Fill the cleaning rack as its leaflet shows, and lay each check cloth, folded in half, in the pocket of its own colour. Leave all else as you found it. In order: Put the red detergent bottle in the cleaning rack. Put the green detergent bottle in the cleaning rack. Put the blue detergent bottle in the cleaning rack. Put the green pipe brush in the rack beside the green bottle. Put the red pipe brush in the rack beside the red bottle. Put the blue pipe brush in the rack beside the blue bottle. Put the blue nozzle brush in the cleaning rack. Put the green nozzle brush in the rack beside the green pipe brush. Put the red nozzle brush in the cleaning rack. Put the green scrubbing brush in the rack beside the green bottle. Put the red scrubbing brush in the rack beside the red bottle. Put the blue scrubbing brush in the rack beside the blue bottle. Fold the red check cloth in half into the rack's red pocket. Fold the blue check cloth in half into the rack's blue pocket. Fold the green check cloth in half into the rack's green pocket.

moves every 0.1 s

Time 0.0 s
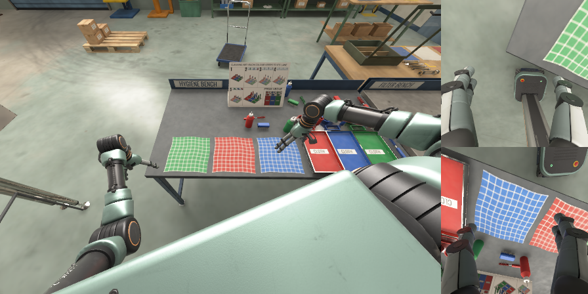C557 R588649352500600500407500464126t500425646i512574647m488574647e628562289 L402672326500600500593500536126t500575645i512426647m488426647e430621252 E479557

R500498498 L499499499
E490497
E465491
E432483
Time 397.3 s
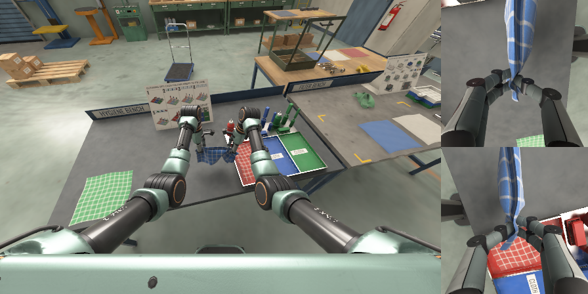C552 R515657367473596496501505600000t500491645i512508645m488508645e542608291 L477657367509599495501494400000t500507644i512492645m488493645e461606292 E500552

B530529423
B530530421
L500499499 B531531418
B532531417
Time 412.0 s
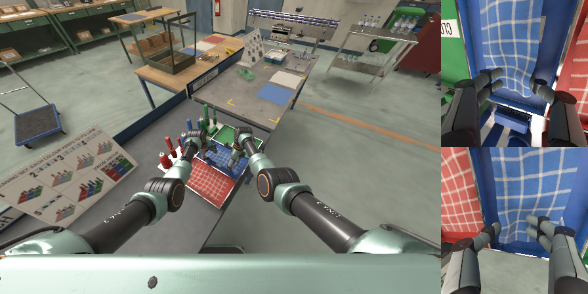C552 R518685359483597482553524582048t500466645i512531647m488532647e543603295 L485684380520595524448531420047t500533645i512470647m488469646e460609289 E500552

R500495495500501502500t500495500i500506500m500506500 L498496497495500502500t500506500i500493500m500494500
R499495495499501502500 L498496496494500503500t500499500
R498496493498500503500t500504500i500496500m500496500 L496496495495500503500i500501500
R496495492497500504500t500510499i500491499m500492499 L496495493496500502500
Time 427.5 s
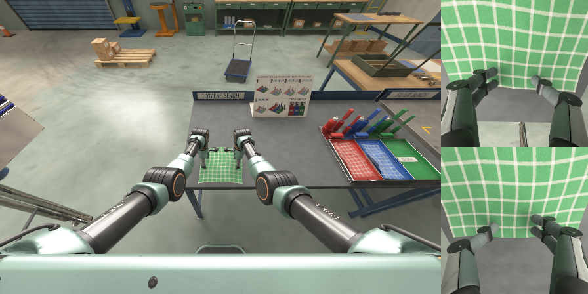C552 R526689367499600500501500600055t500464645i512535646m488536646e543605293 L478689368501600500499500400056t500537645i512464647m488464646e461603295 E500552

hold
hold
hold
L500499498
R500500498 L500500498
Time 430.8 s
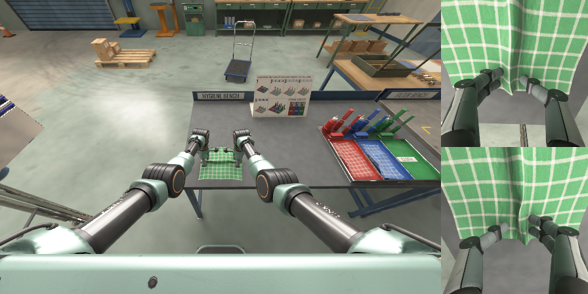C552 R526690368499600501501499600033t500482646i512531646m488532647e543604295 L478690369501600501499501400029t500517646i512474647m488468646e461600297 E500552

Rt500505500 Lt500494500i500501500
Rt500505500 Lt500494499m500500501
Rt500505500m500499500 Lt500494499
Rt500506500 Lt500493499
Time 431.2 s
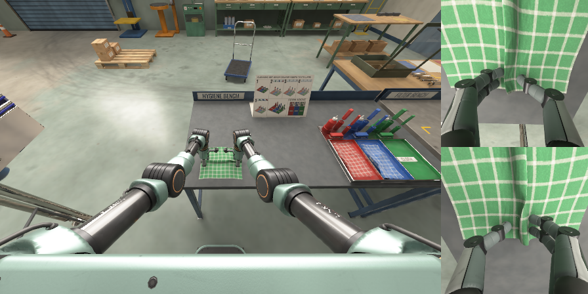C552 R526690369499600501501499600029t500486646i512531646m488533647e543604295 L478690369501600500499500400025t500513646i512475647m488467647e461600298 E500552

Rt500506500 Lt500495500
Rt500507499m500499500 Lt500496500m500499500
Rt500507499 Lt500495500
Rt500508499 Lt500495500
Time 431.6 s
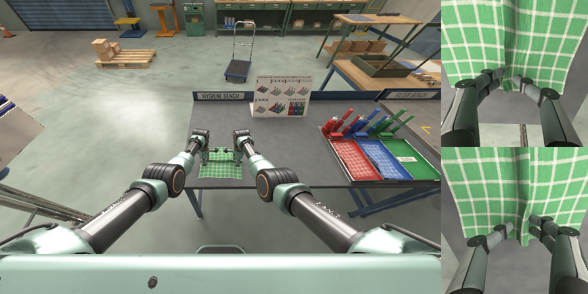C552 R526690368499600500501500600025t500490646i512531646m488533647e543603296 L478690369501600501499501400018t500506646i512476647m488467646e461600298 E500552

Rt500507499 Lt500497500i500501500
Rt500500499i500496500m500495500 Lt500496498i500504499m500504500
Rt500498499i500498501m500498501 Lt500494496i500507498m500507499
Rt500499499i500498501m500497501 Lt500493496i500507498m500508499
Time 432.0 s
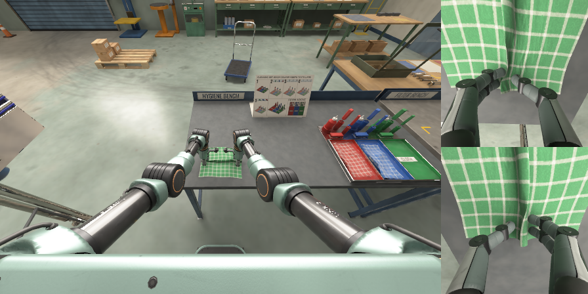C552 R526690368499600500501500600021t500492646i512529647m488531647e543603295 L478690369501600501499501400012t500502645i512478646m488468646e461600298 E500552

Rt500500498i500498501m500497501 Li500505499
Rt500503498i500497501m500497501
Ri500497501 Lm500505500
Ri500497500m500497500 Li500502500
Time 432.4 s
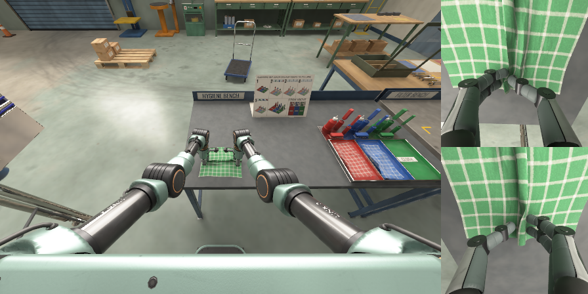C552 R526690369499600501501499600017t500494644i512527648m488528647e543604295 L478690369501600501499501400004t500498642i512482645m488471646e461600297 E500552

Ri500496500m500497500
Ri500496500m500496500 Lt500499500
Ri500496500 Lm500505499
Ri500496500
Ri500495500m500496500 Lt500499500i500502500
hold
Lt500503500i500503501m500503501
Ri500495499m500496500
Lt500503500
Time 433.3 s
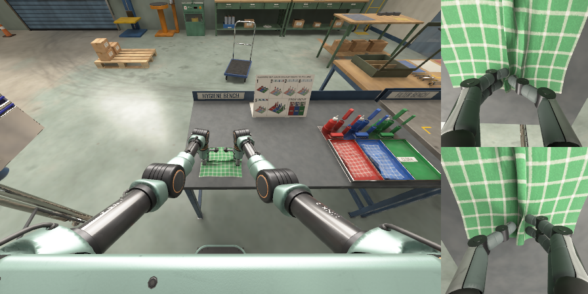C552 R526690369499600502501498600015t500494644i512525648m488526648e543604294 L478690369501600501499501400004t500499642i512483647m488472646e461600297 E500552

Lt500504501i500504500
Ri500495499 Lt500505501m500503501
Ri500496500 Lt500505501i500504499
Ri500496500 Li500505499
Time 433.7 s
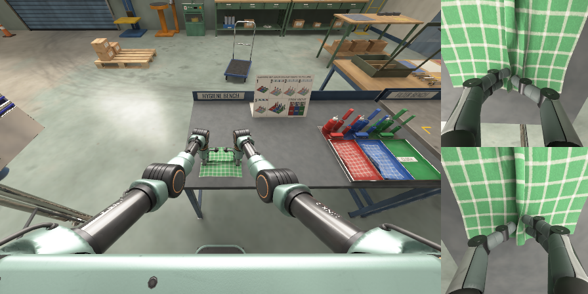C552 R526690369499600502501498600012t500494644i512519647m488527648e543604294 L478690369501600501499501400008t500504643i512486647m488473647e461600297 E500552

Ri500496500 Li500505499
Ri500495499 Li500504499m500504500
Ri500495499 Li500504499
Ri500495499 Li500504499
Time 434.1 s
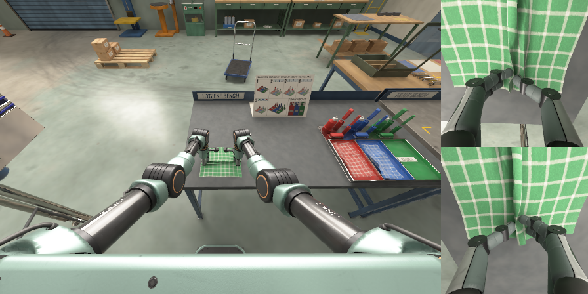C552 R526690369499600502501498600010t500494644i512515647m488527648e543604294 L478690369501600501499501400007t500506644i512490646m488473647e461601297 E500552

Ri500495499 Li500504499
Ri500495499 Li500504499
Ri500495499 Li500504499
Ri500495499
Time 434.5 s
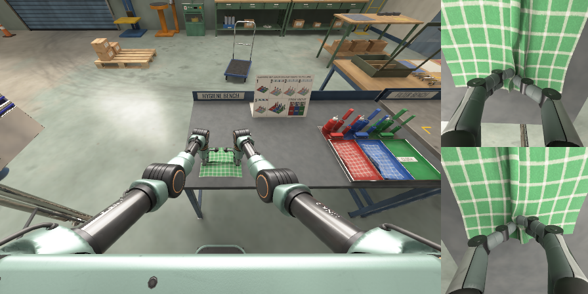C552 R526690369499600502501498600007t500494644i512510646m488527648e543604294 L478690369501600501499501400007t500506644i512492646m488473647e461601297 E500552

Ri500495499
hold
hold
Ri500496498m500489499 L499501494m500510499
R501502494
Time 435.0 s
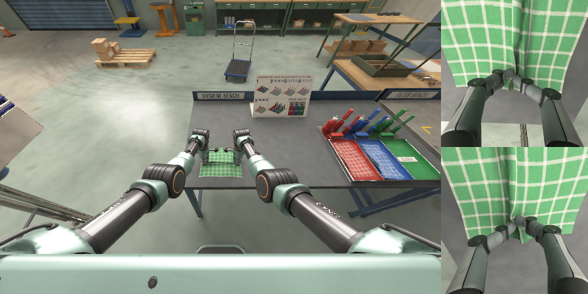C552 R526690369499600502501498600006t500494644i512507646m488526648e543604294 L478690369501600501499501400005t500506644i512492646m488476647e461601297 E500552

R501501493m500489499 L499500494m500510499
R501501493m500488498 L500499494m500510499
R500500494m500488498 Lm500510499
Rm500489498 Li500503499m500510498
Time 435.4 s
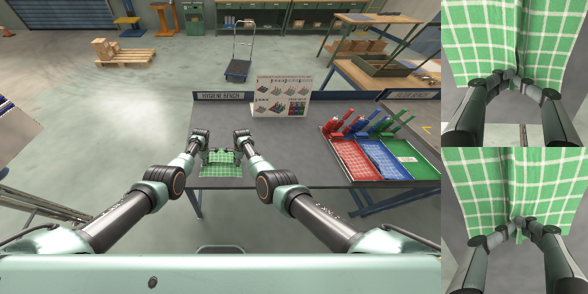C552 R526690368499600501501499600001t500493644i512507645m488516647e543604294 L479690368501600500499500400000t500506644i512493646m488486646e461602296 E500552

Rm500489498 L499498497m500510498
R501499497m500490497 Lm500509498
R501497497 L499496498
R501496497 L500495497
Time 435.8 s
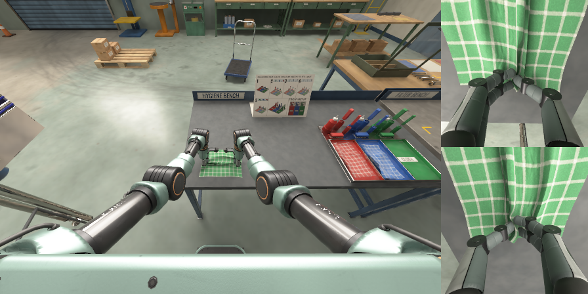C552 R526689367499600500501500600000t500492645i512506645m488510646e543605293 L478689368501600500499500400000t500507644i512494645m488493645e461602295 E500552

R500494498 L500494497
R500493498 L500493498
R500492498 L500492498
R500492498 L500492498
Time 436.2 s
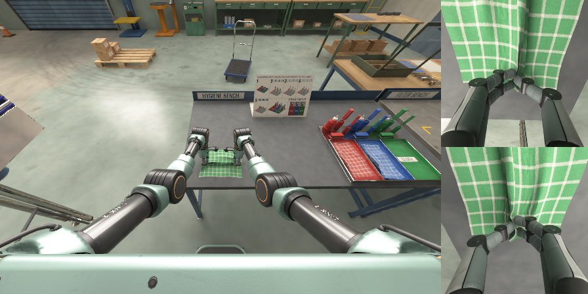C552 R526687367499600500501500600000t500492645i512506645m488508645e542606292 L478687368501600500499500400000t500507644i512494645m488493645e461604294 E500552

R500492499 L499492498
R501492499 L499491498
R501493498 L500493498
R500493498 L500494499
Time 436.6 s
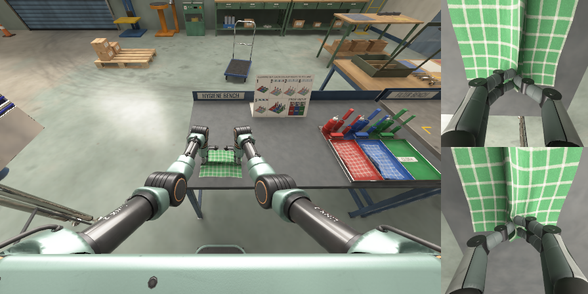C552 R526684367499600500501500600000t500492645i512506645m488508645e542607291 L478684368501600500499500400000t500507644i512494645m488493645e462605292 E500552

R500495499 L500494499
R500496499
L500498498
hold
hold
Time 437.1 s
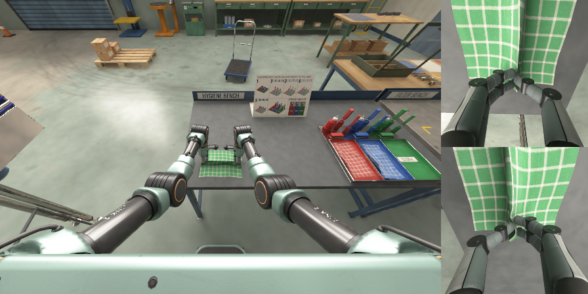C552 R526683367499600500501500600000t500492645i512506645m488508645e542607291 L478683368501600500499500400000t500507644i512494645m488493645e462605292 E500552

hold
hold
hold
R500499499
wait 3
Rt500487501i500513502m500511501 Lt500513501i500487501m500488501
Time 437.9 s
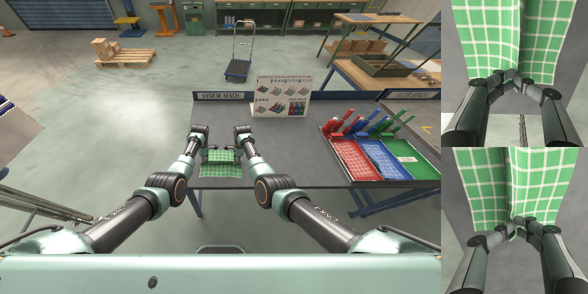C552 R526683368499600500501500600000t500492645i512507645m488508645e542607291 L478683368501600500499500400000t500508644i512494645m488493645e462605292 E500552

Rt500478501i500522502m500520501 Lt500523501i500477501m500478501
Lt500520501i500481501m500480501
Rt500492500i500509500m500509500 Lt500508500i500491500m500491500
Rt500501500i500501500m500501500 Li500499500m500499500
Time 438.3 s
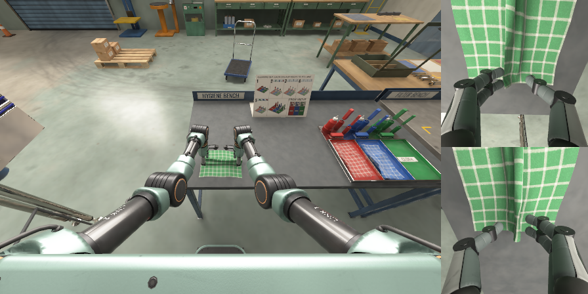C552 R526683368499600500501500600037t500472646i512526647m488526646e542607291 L478683368501600500499500400036t500528645i512475646m488474646e462605292 E500552

Ri500498500m500498500 Lt500498500
Lt500498500
hold
hold
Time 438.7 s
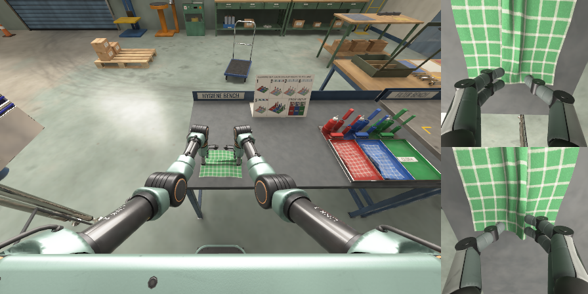C552 R526683368499600500501500600032t500475646i512524647m488524646e542607291 L478683368501600500499500400033t500525645i512476646m488476646e462605292 E500552

hold
R500501499 L500501499
R500503498 L500503499
R500505498 L500505499
R500507498 L500507499
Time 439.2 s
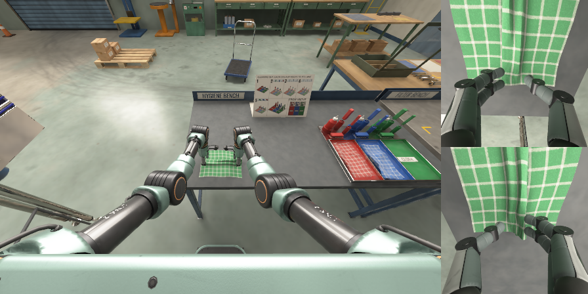C552 R526685367499600500501500600032t500475646i512524647m488524646e542606291 L478685368501600500499500400033t500525645i512476646m488476646e461604293 E500552

R500507498 L500508500
R500507498 L500507500
R500506498 L500506499
R500505498 L500504498
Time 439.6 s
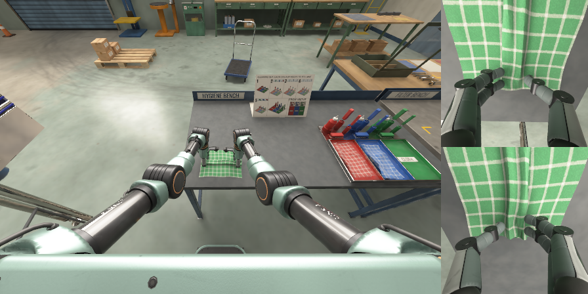C552 R526689367499600500501500600032t500475646i512524647m488524646e542605293 L479689369501600500499500400033t500525645i512476646m488476646e461600297 E500552

L500501498
R500500498
hold
L499499497
